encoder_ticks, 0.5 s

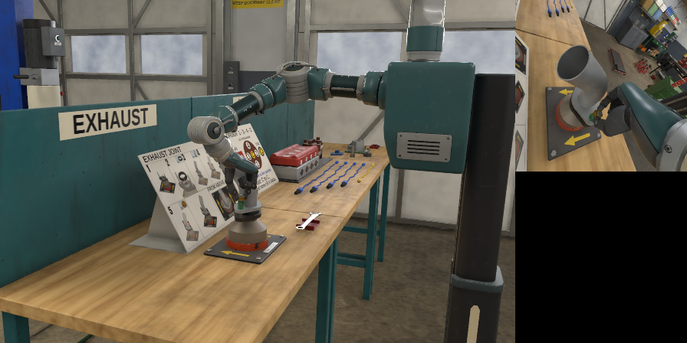R joints 95 8 -115 77 -74 108 15, 498 -47 165, 2 -10 -100, -62 -78 6, 3, tips 15 35 123, 16 61 125, 6 44 72, -10 40 64, -21 39 58. Torso joints 800. Base. Camera -5 1110 491, 36 -91 -20, -93 -37 2
3129,2144,738,2921,1210,3276,2213,3,15,35,123,16,61,125,6,44,72,-10,40,64,-21,39,58,800,0,0,2048

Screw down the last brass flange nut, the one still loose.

3104,2230,786,2852,1407,3169,2627,0,18,59,113,20,37,114,6,44,66,-10,40,59,-21,39,53,800,0,0,2048
